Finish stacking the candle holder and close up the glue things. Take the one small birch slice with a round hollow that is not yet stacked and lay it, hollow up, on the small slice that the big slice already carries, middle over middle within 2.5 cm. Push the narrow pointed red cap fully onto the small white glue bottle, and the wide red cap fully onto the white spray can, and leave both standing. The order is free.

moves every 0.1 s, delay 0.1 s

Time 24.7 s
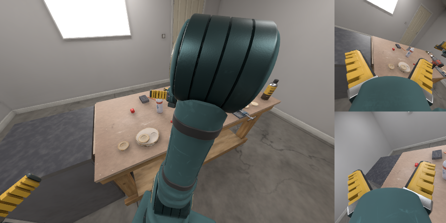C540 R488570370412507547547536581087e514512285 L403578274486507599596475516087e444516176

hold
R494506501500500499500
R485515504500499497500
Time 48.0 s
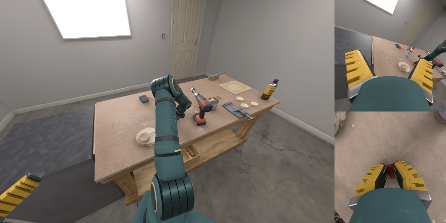C540 R510658407456590500500500600014e497557355 L403578274486507599596475516087e444516176

Re512497499
R499502502
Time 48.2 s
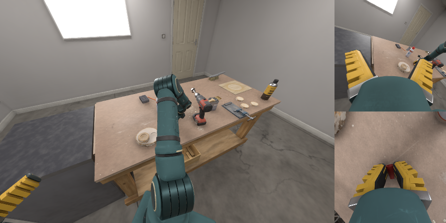C540 R510658407456590500500500600014e500556355 L403578274486507599596475515087e444516176

R499501502
R499500501
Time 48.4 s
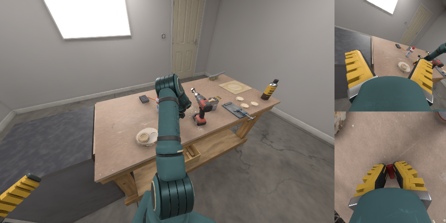C540 R510658407456590500500500600014e501556355 L403578274486507599596475516087e444516176

R499498501500500500497
R499496500500500500497
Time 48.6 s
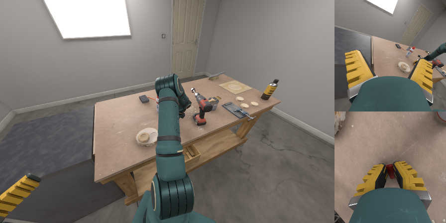C540 R510658407456590500500500600014e501556354 L403578274486507599596475516087e444516175

R500493500
R501488499
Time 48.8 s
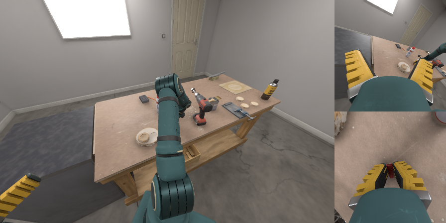C540 R510657407456590500500500600010e501555354 L403578274486507599596475516087e444516175

R502480500501500499500
R502465500504498493500
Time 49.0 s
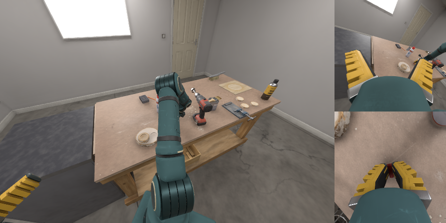C540 R510654407456590501500500600009e501554353 L403578274486507599596475516087e444516175

R501453499508497486500
R499450497511496480500e485456462
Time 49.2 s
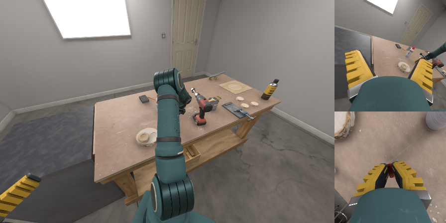C540 R510646407462593503498496600008e500548349 L403578274486507599596475516087e444516175

R498453496511495477500
R497459494510495475500
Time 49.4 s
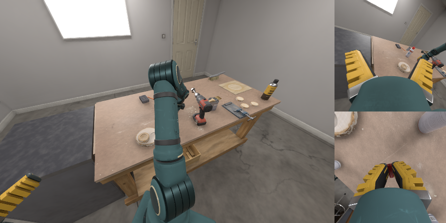C540 R510636406477597511494488599008e498539342 L403578274486507599596475516087e444516176

R498464491510495475500e496468460
R497474487508495478500e503475465
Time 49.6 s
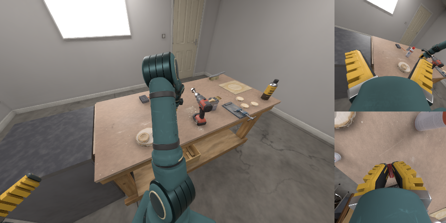C540 R510627405494598517488482598008e495531333 L403578274486507599596475516087e444516175

R498482485506496482500e504482472
R497487483506496483500e502485475
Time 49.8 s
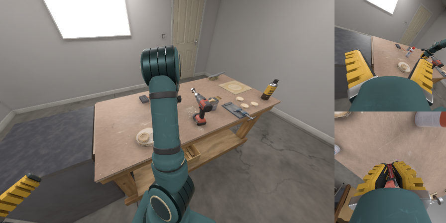C540 R509622402508597523482479596008e496525325 L403578274486507599596475516087e444516176

R497490482505497483500e498487478
R497494479505497482500e488490480
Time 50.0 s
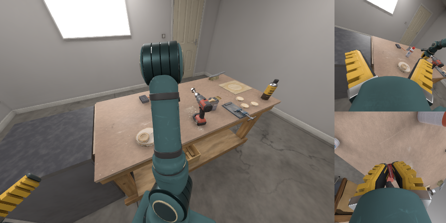C540 R509620398518595527477477595008e497522320 L403578274486507599596475516087e444516175

R498496478504497482500
R497497475504497480500
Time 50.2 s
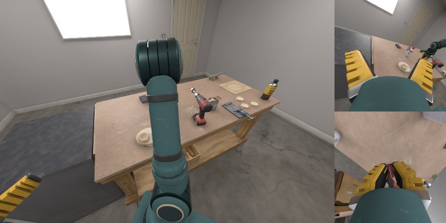C540 R508619394529591531472478593008e495520316 L403578274486507599596475516087e444516176

R497497470505497477500
R496498466505496474500e417516468
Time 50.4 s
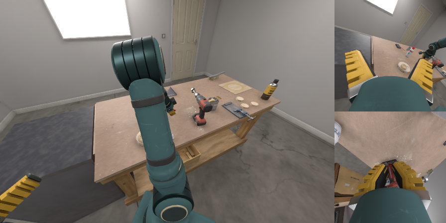C540 R507618388541585534467479592008e485520311 L403578274486507599596475516087e444516175

R497500464504497474500e419527468
R498503463503498474500e419538467
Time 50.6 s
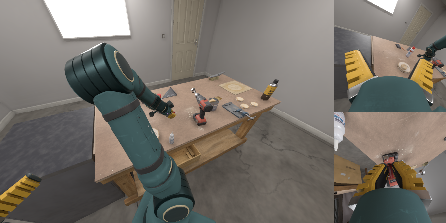C540 R507618383551577537462482591008e468522304 L403578274486507599596475516087e444516176

R497505462502499475500e423548465
R496507460501499476500e431554463
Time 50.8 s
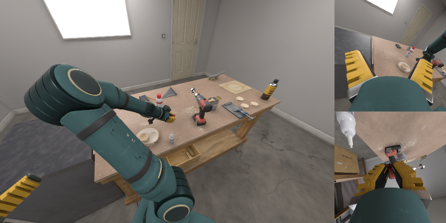C540 R506619373567562541456489589008e451530297 L403578274486507599596475516087e444516175

R497510463501500479500e446552467
R498513470501500484500
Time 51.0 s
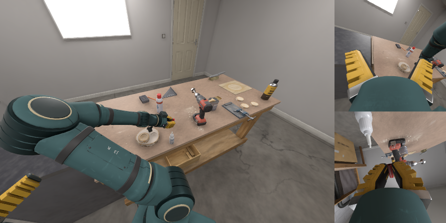C540 R506620365576550542454495589008e436541289 L403578274486507599596475516087e445516176

R500517482500501491500
R500517492500501496500
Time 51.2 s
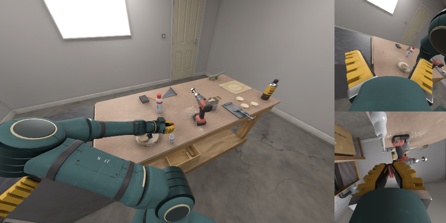C540 R505623359581541542454499589008e427551283 L403578274486507599596475516087e444516176

R500511499
hold
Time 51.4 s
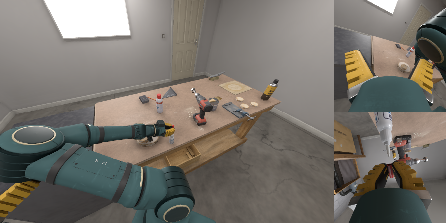C540 R505626358582539542455500589008e424557283 L403578274486507599596475516087e444516175

R500500500
hold
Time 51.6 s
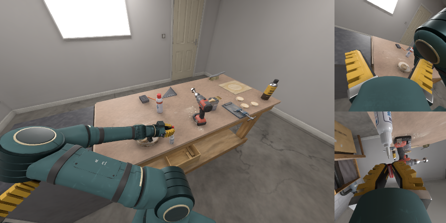C540 R505627358582540542455500589008e423558283 L403578274486507599596475516087e444516176

hold
Re506491504
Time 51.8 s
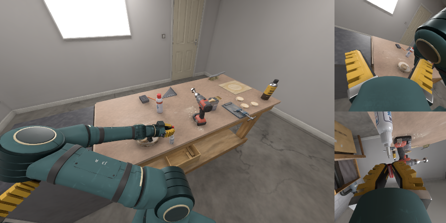C540 R505627358582540542455500589008e423558283 L403578274486507599596475516087e444516176

Re511483508
Re513480509
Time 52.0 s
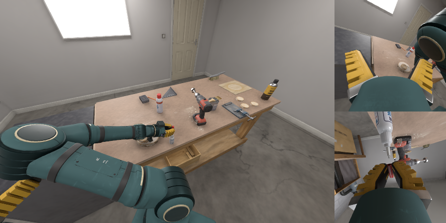C540 R505627358582540542455500589008e424556284 L403578274486507599596475516087e444516176

Re514481510
Re516480512
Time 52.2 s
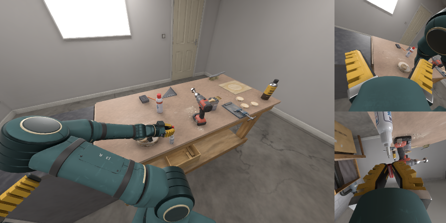C540 R505627358582540542455500589008e427552286 L403578274486507599596475516087e444516176

R500501500502500501500e514484510
R499503501509500502500e495506499
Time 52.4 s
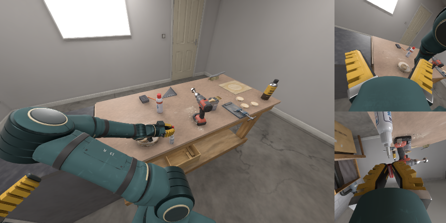C540 R505627358582540542455500589008e430548288 L403578274486507599596475516087e444516175

R497506502514500503500
R496508502513500503500
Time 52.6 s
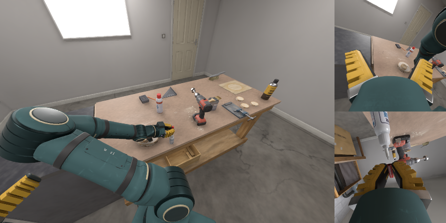C540 R505627358581538545455492589008e430548289 L403578274486507599596475516087e444516175

R498509502510500503500e482528493
R500507501505500502500e491516498
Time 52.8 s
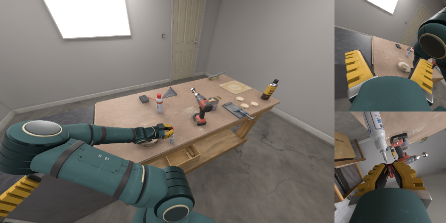C540 R504629359580535548455483588008e425556286 L403578274486507599596475516087e445516176

R500505500e496508499
Re498505500
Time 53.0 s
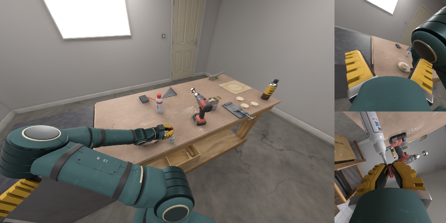C540 R504630359580534549455480587009e422559286 L403578274486507599596475516087e444516176

hold
R501503501
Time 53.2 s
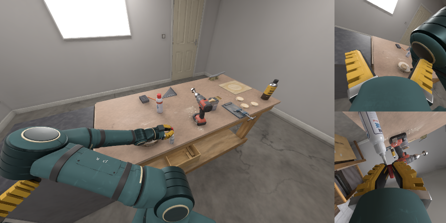C540 R504630359580534549455480587009e422560285 L403578274486507599596475516087e444516176

hold
R500502500
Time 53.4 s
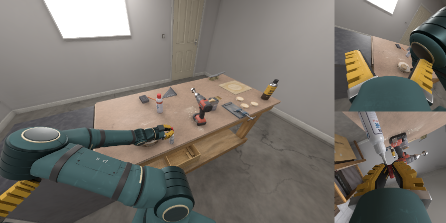C540 R504631359580534549455480587009e422560285 L403578274486507599596475516087e444516176

R500500500
R500497500498500501500
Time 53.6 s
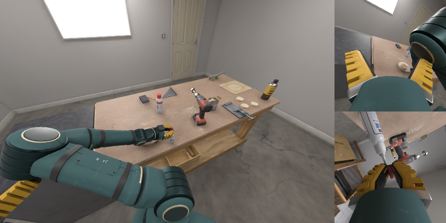C540 R504630359580534549455480587009e422561285 L403578274486507599596475516087e444516176

R501496499494501500500e509484504
R501497498491502500500e515477509
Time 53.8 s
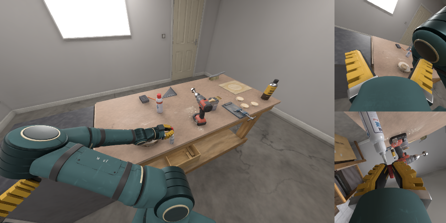C540 R504630359580536548455481588008e423559285 L403578274486507599596475516087e444516175

R500498498489503500500e519473512
R500499498489503500500
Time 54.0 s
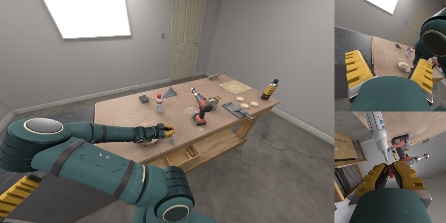C540 R504629358581538545457486589008e426554287 L403578274486507599596475516087e444516176

R500499499493502500500
R500500499
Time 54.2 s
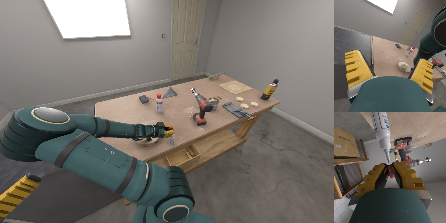C540 R504629358582542539459495591008e430548290 L403578274486507599596475516087e444516175

hold
hold
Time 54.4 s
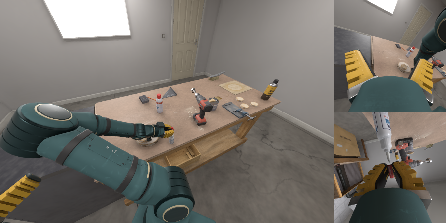C540 R504629358582543539459495591008e432547291 L403578274486507599596475516087e444516176

R500501500500500504500
R499503500500500508500
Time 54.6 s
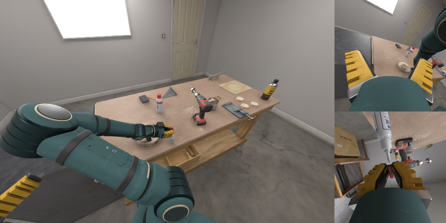C540 R504629358582543539459495591008e432547291 L403578274486507599596475516087e444516176

R499506500500500507500
R499508500499500504500
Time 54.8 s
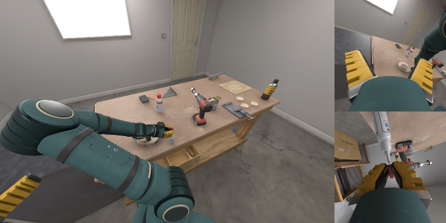C540 R504630358579547539459493591008e433545291 L403578274486507599596475516087e444516175

R499510500
R500511500e489515502
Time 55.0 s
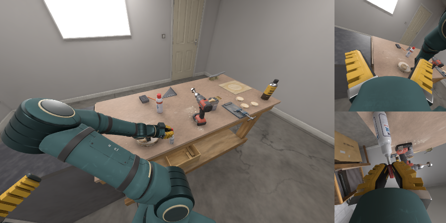C540 R504632358578550538460492591008e434545292 L403578274486507599596475516087e444516176

R501510500e486518500
R500507500e490514499
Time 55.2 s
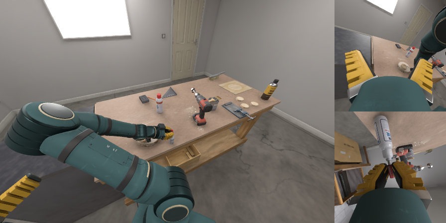C540 R504634358578550538460493591008e431547292 L403578274486507599596475516087e444516175

R500505500
R500505500
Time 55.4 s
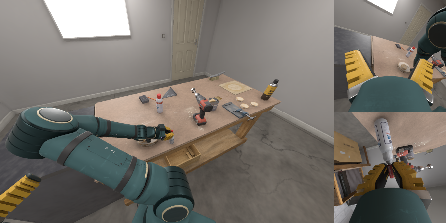C540 R504635358578550539460492591008e429551292 L403578274486507599596475516087e444516175

R500504500
R500504500
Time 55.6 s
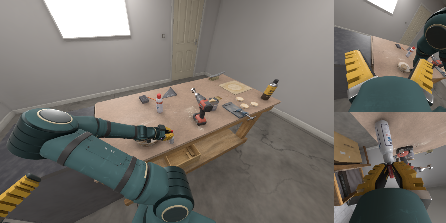C540 R504636358578550538460492591008e428552292 L403578274486507599596475516087e444516175

R500503500
R500503500e495506499
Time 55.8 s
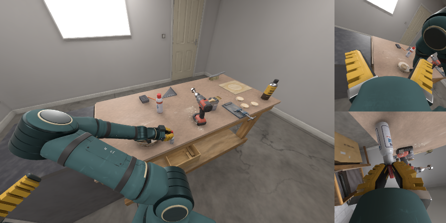C540 R504637358578550538460492591008e428553293 L403578274486507599596475516087e444516175

R500504500e494508498
Re495508498
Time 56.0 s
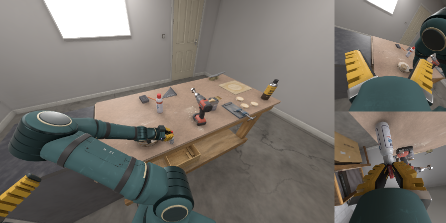C540 R504637358578550539460492591009e427554293 L403578274486507599596475515087e444516176

R499504501500500501500
hold
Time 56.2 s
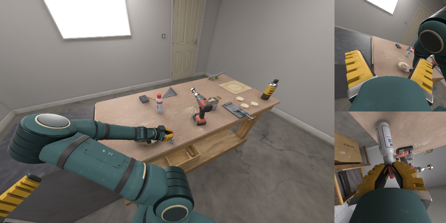C540 R504637358578549539460492591009e426555292 L403578274486507599596475516087e444516176

hold
hold
R500501500
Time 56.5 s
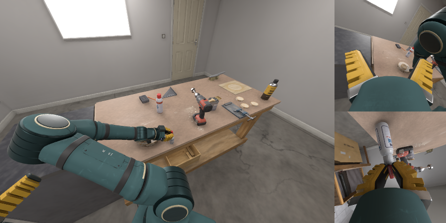C540 R504637358578549539460492591009e426555292 L403578274486507599596475516087e444516176

R500499500500500501530
R500498501
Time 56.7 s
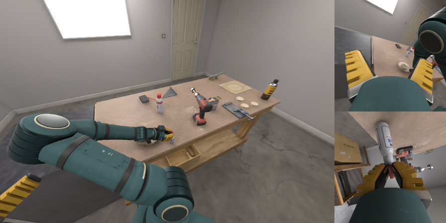C540 R504637358578549539460492591009e426555291 L403578274486507599596475516087e444516176

hold
hold
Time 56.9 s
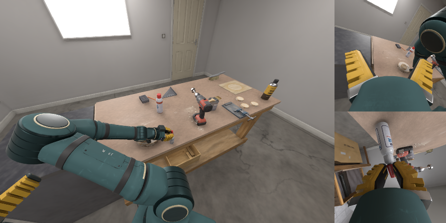C540 R504637358578550539460492591013e426555291 L403578274486507599596475516087e444516175

hold
hold
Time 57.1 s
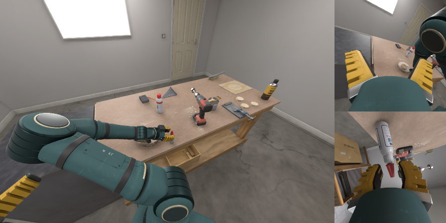C540 R504636358578550539460492591038e427554291 L403578274486507599596475516087e444516175

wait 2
R491491495
R481481490500500500535
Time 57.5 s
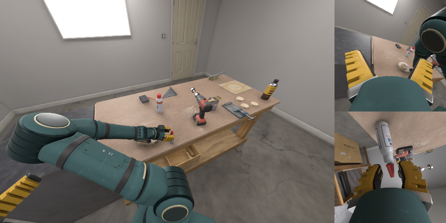C540 R504636358578550539460492591038e427554291 L403578274486507599596475516087e444516175

R474470486
R474465486500500500540
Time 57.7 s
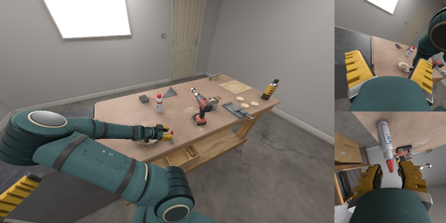C540 R500633356577550539460492591038e430548287 L403578274486507599596475516087e444516175

R480464490499500500540e535461474
R488465495499500499540e532469481
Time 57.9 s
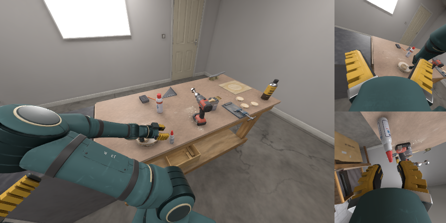C540 R494625353577550539460491591038e437539280 L403578274486507599596475515087e444516176

R495470498500500499532e526478486
R499477500
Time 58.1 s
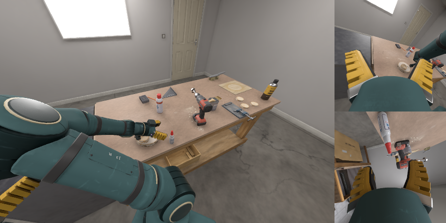C540 R491618352577551539460492591077e444532276 L403578274486507599596475515087e444516176

R500487500
R500495501
